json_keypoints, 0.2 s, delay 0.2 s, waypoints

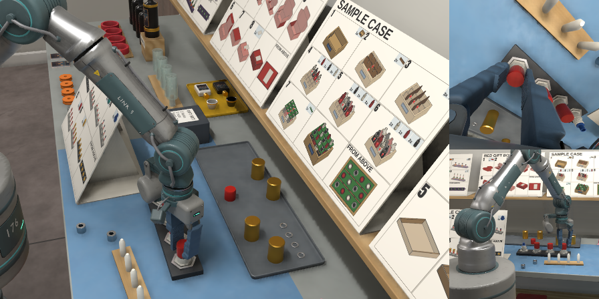R 594 -117 58, -1 0 -100, -71 70 1, 29. Base. Camera 713 -993 881, -2 84 -54, 100 4 2
{"arm": {"points": [595.4, -116.8, 177.9, 611.5, -133.7, 57.7, 576.6, -99.4, 58.1]}, "base": [0.0, 0.0, 0.000]}

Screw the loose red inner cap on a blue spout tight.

{"arm": {"points": [597.3, -116.9, 176.1, 602.5, -123.9, 56.0, 589.2, -109.0, 56.3]}, "base": [1.0, 0.2, 0.000]}
